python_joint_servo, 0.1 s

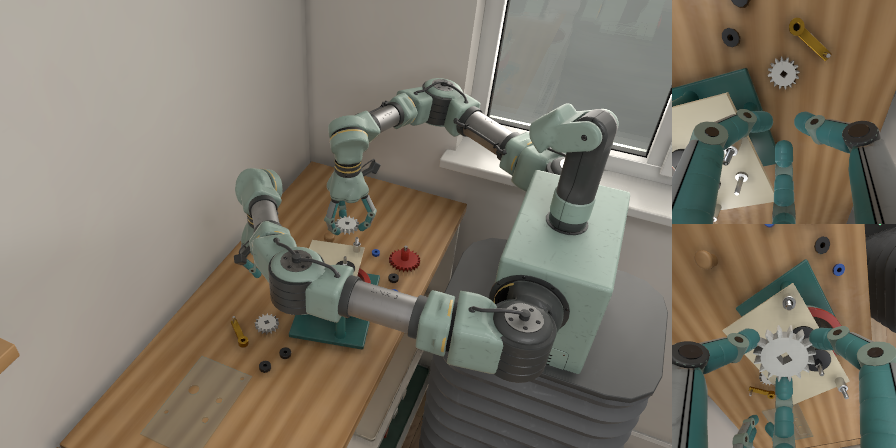R joints 96 32 -89 103 -122 114 83, 490 -133 1094, 0 0 -100, -65 76 0, 51, tips 0 -34 147, 30 17 146, -28 17 146. L joints 91 10 -91 62 -124 108 46, 607 46 1043, 1 0 -100, 88 48 0, 25, tips 0 20 146, 18 -10 147, -18 -10 147. Torso joints 457. Base. Camera 34 899 2039, 33 -69 -64, -90 -43 0
right.servo_j([1.669, 0.561, -1.548, 1.792, -2.128, 1.982, 1.450])
right.gripper.move(0.051)
right.move_thumb(0.000, -0.034, 0.147)
right.move_index(0.030, 0.017, 0.146)
right.move_middle(-0.028, 0.017, 0.146)
left.servo_j([1.583, 0.168, -1.596, 1.079, -2.156, 1.878, 0.808])
left.gripper.move(0.025)
left.move_thumb(0.000, 0.020, 0.146)
left.move_index(0.018, -0.010, 0.147)
left.move_middle(-0.018, -0.010, 0.147)
torso.move(0.457)
base.move(0.000, 0.000, 0.000)

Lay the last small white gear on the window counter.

right.servo_j([1.602, 0.663, -1.589, 1.754, -2.161, 1.901, 1.353])
right.gripper.move(0.037)
right.move_thumb(0.000, -0.027, 0.145)
right.move_index(0.023, 0.012, 0.144)
right.move_middle(-0.022, 0.012, 0.144)
left.servo_j([1.627, 0.154, -1.595, 1.065, -2.140, 1.919, 0.816])
left.gripper.move(0.019)
left.move_thumb(0.000, 0.018, 0.145)
left.move_index(0.014, -0.008, 0.145)
left.move_middle(-0.014, -0.008, 0.145)
